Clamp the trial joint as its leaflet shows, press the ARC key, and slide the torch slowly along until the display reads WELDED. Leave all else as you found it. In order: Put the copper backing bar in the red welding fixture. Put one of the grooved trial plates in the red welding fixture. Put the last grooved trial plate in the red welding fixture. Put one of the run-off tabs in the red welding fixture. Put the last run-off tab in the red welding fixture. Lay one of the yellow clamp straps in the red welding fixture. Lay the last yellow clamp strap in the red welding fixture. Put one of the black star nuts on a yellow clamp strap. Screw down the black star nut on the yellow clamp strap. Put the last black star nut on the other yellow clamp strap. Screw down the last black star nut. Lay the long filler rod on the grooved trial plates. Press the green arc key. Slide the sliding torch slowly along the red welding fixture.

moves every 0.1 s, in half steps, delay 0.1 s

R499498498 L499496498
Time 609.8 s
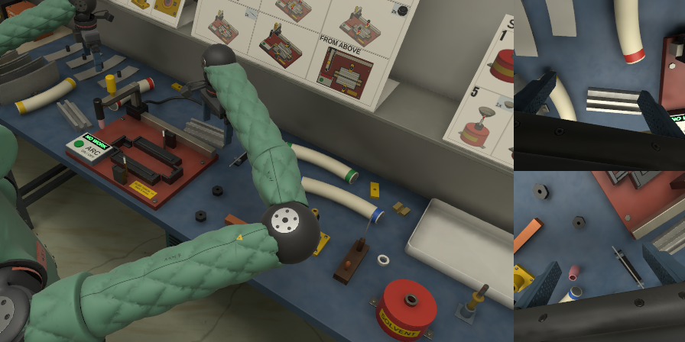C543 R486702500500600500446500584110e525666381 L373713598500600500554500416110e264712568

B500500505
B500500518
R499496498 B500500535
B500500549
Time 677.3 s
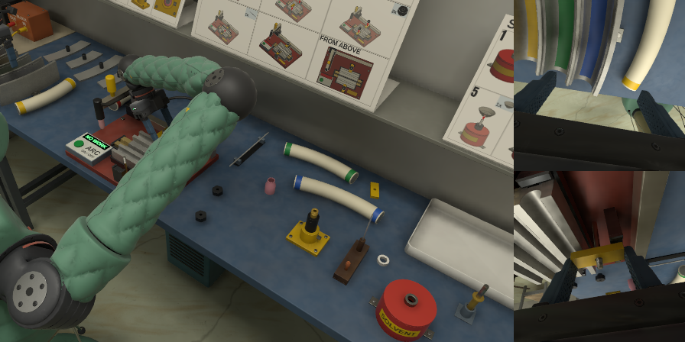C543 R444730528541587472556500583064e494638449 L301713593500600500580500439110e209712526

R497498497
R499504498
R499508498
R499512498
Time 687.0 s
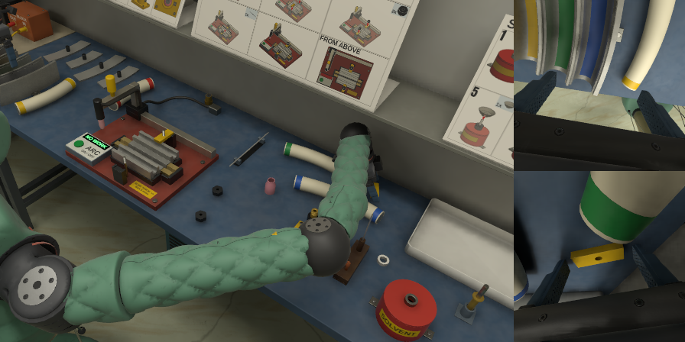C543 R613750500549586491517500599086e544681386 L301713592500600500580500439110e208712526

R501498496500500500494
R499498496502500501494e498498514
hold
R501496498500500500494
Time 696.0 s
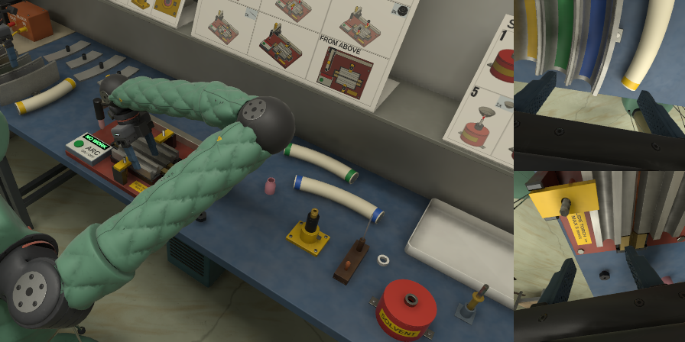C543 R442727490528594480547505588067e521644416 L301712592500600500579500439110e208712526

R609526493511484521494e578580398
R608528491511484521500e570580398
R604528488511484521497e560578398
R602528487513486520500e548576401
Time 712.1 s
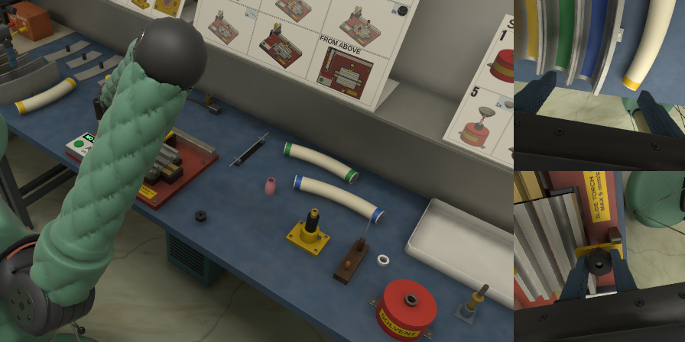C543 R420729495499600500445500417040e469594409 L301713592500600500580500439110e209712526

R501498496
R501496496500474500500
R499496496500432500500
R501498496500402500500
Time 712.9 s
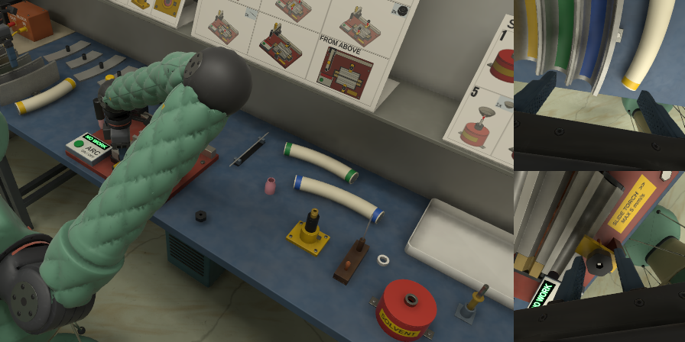C543 R420729495499600499541500409040e494611413 L301713592500600500579500439110e209712526

R501498496500388500500
R501498496500390500500
R501500498500390500500e553568528
R501498498502392501500
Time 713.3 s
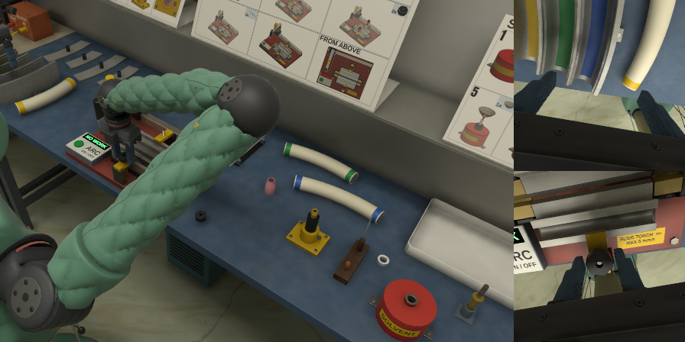C543 R420729495500600499594500467040e506625417 L301713592500600500580500439110e209712526

R499498498500390500500e541562527
R501498496500390500500
R501498496500388500500e535562526
R501500496500388500500
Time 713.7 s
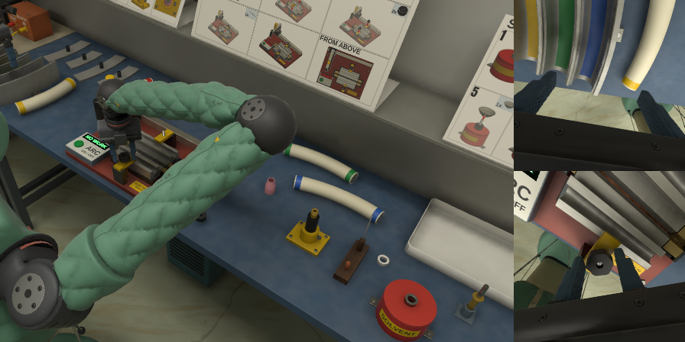C543 R420729495501600499589500545040e515637420 L301713592500600500580500439110e208712526

R501498498500388500500e527558524
R501498498500388500500
R499498498500390500500e523554523
R499498498500388500500
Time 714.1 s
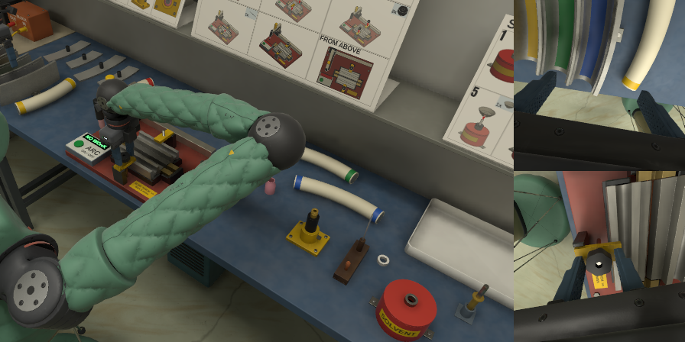C543 R420729495501600500529500596040e520649423 L301713592500600500580500439110e208712526

R501498498500390500500e520554520
R501500496499390502500
R501498496500390500500e516552519
R501498496500388500500e513548520
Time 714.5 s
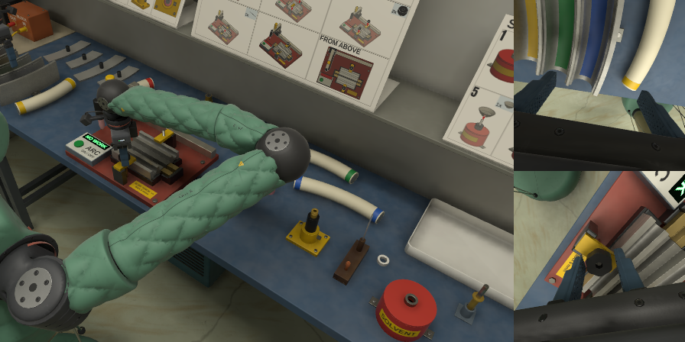C543 R420729495500600500452500588040e525659426 L301713592500600500580500439110e209712526

R499498498500388500500
R499498498500390500500e511550519
R501498498500388500500
R501498498500390500500e508546517
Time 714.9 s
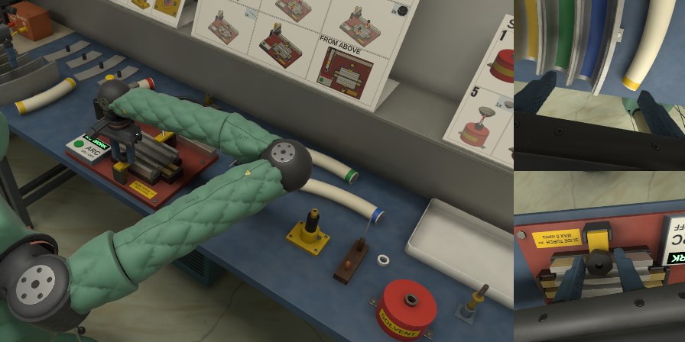C543 R420729495500600500403500525040e527669428 L301713592500600500579500439110e208712526

R501500496500390500500
R499498498500414500500e502532517
R499498498500458500500
hold
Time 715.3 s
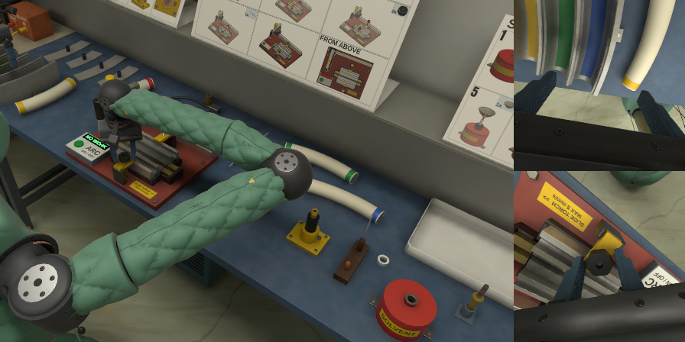C543 R420729495499600500406499467040e528675430 L301712592500600500579500439110e208712526

R501498496
R501496496500500500500
hold
R501498498
R501498498502500501460
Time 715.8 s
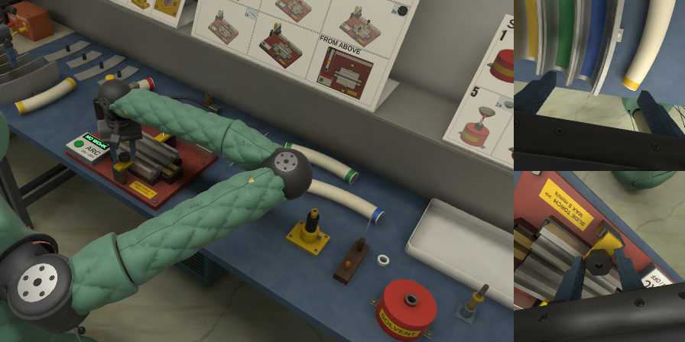C543 R420729495499600500406499466040e528675430 L301713592500600500579500439110e208712526

hold
R501498496500500500500
hold
hold
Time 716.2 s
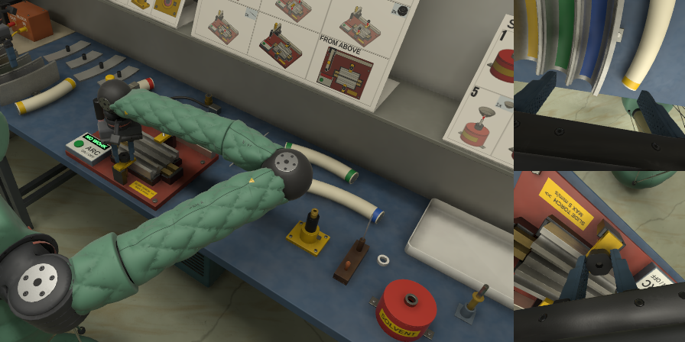C543 R420729495499600500406500466030e528675430 L301713592500600500580500439110e208712526

hold
R501498496500524500500
R501498498500568500500
R501498498500598500500e490466497
R501498496500610500500
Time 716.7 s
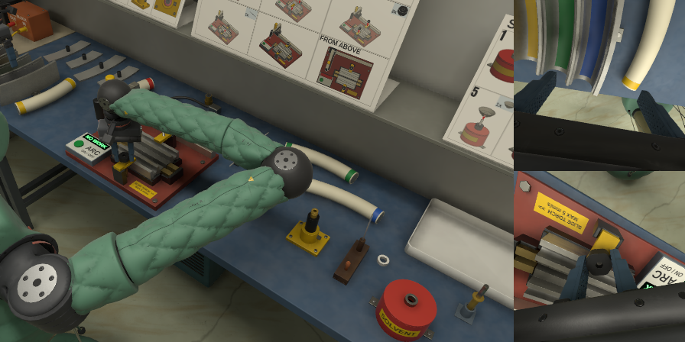C543 R420729495500600501401500517030e528671429 L301712592500600500579500439110e208712526

R501498496500610500500e487458495
R501498496500610500500
R501498496500610500500e485456494
R501498498500612500500
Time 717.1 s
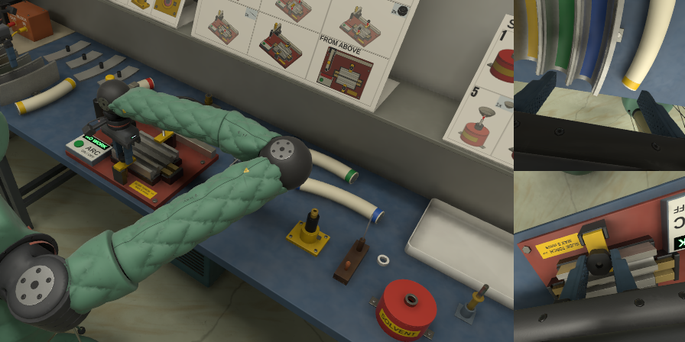C543 R420729495500600501436500577030e525662426 L301713592500600500580500439110e208712526

R499498498500612500500e483456495
R501498498500610500500e481454495
R499498498500612500500
R501498498500610500500e479456494
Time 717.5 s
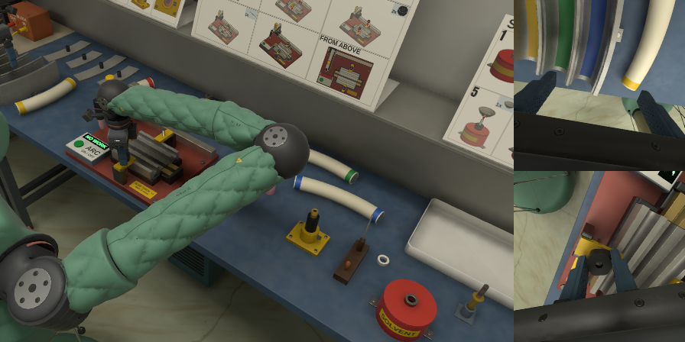C543 R420729495501600500511500599030e521651424 L301713592500600500579500439110e208712526

R501498498499610502500e475452492
R499498498500610500500
R499498498500612500500e470450494
R499498498500612500500
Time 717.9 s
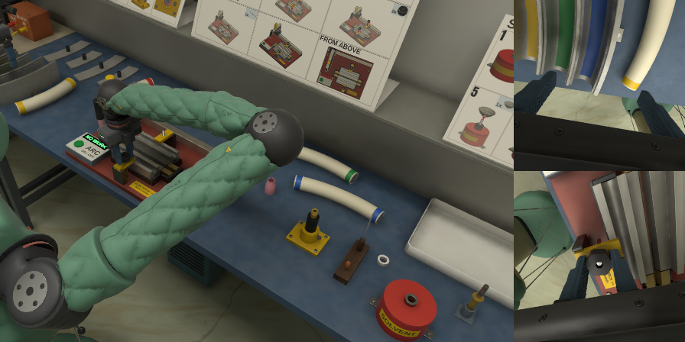C543 R420729495500600499585500553030e516640421 L301713592500600500579500439110e209712526

R499498498500612500500e464446495
R501498498500610500500
R501498498500612500500e458444493
R501498498500612500500
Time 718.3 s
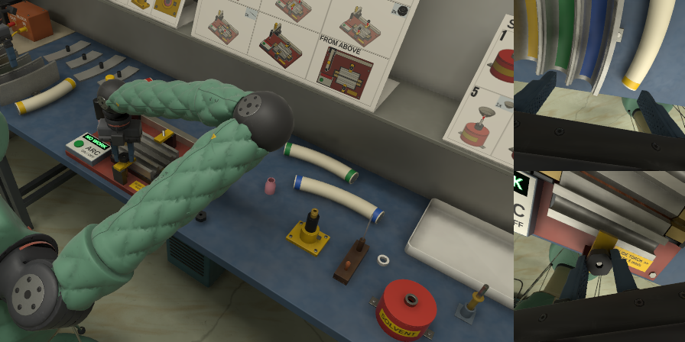C543 R420729495500600499599500485030e509628418 L301713592500600500580500439110e208712526

R499498498500610500500e450442495
R499498498500612500500
R499498498500612500500e436436494
R501498498500612500500
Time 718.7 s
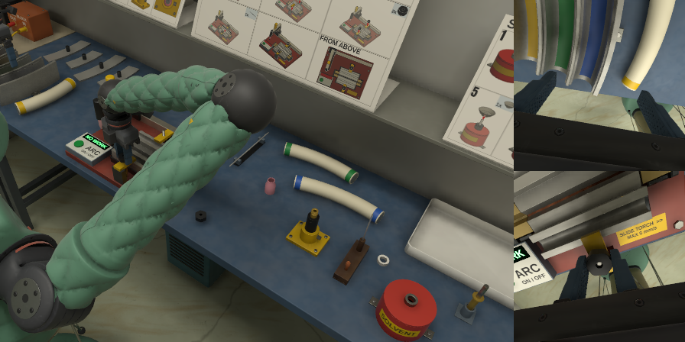C543 R420729495499600500549500413030e498615414 L301713592500600500579500439110e208712526

R501498498500612500500
R501498498498612499500
R501498498498610499500
R499498498499608498500e399438501
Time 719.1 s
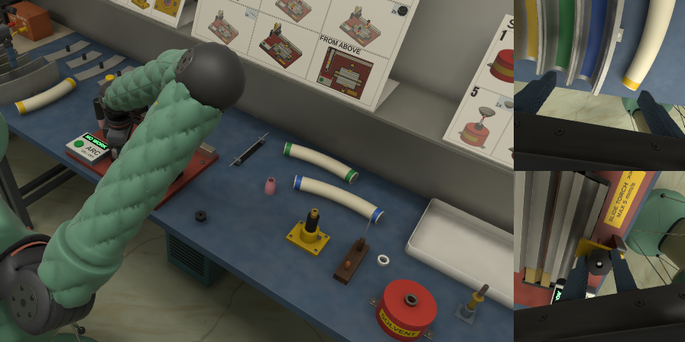C543 R420730495498600500482500402030e482602411 L301713592500600500579500439110e209712526

R501498498499588498510
R501498498501544498500
R501498496500512500500
hold
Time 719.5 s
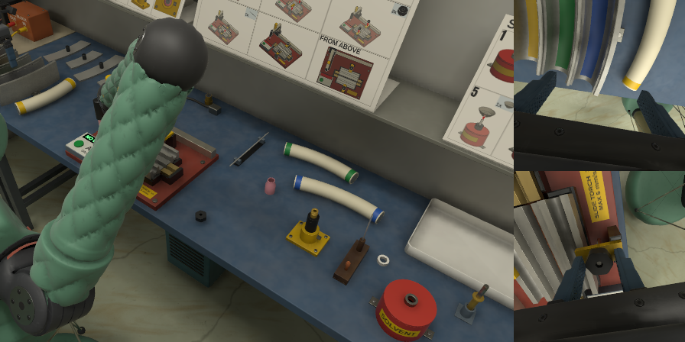C543 R419730495499600500444500417040e471595409 L300713592500600500580500439110e209712526

R501498496500476500500
R499496498501434498500
R501496498500400500500
R503498497500388500500
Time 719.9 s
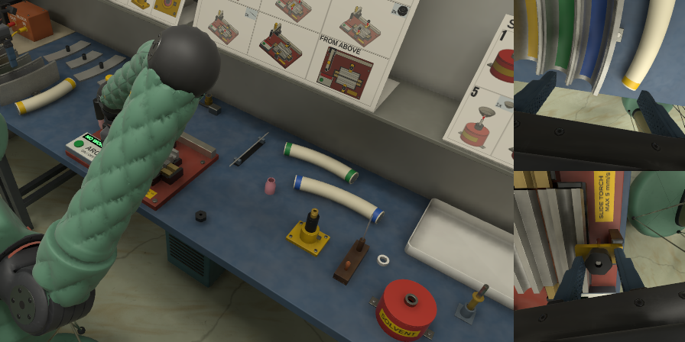C543 R419729495500600499483499402040e482602411 L301713592500600500579500439110e209712526

R503500497500390500500
R499498498502390501500
R499498498502388501500e569570530
R499498496500390500500
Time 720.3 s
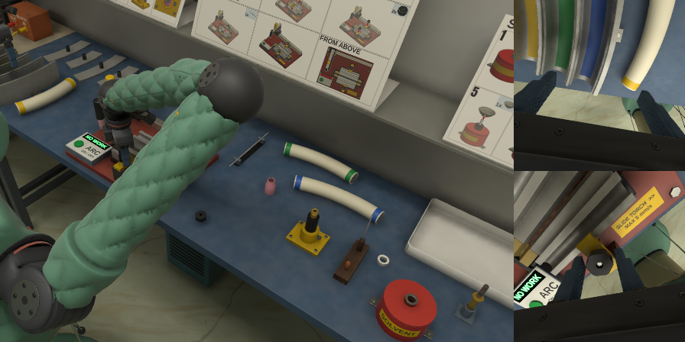C543 R420729495500600500566500425040e498616414 L301712592500600500580500439110e209712526

R501498496500388500500
R501500498500388500500e549570527
R501498498500390500500
R499498498500390500500e539562527
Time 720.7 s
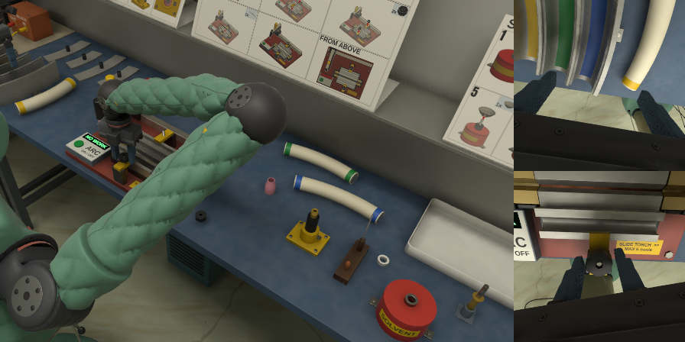C543 R420730495500600499599499486040e509629418 L301713592500600500579500439110e209712526

R501498496500388500500
R501498496500390500500e533560523
R501498498500390500500
R501498498499388502500e527558524
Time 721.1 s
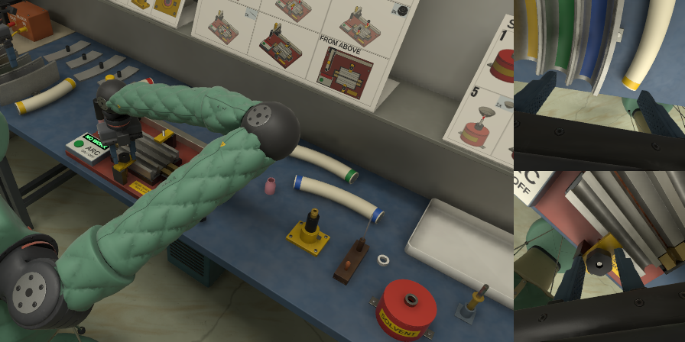C543 R420729495501600500578500562040e517642421 L301713592500600500579500439110e209712526

R501498498499390502500
R501498496500388500500e521556522
R499500496502388501500
R499498498502388501500e517552521
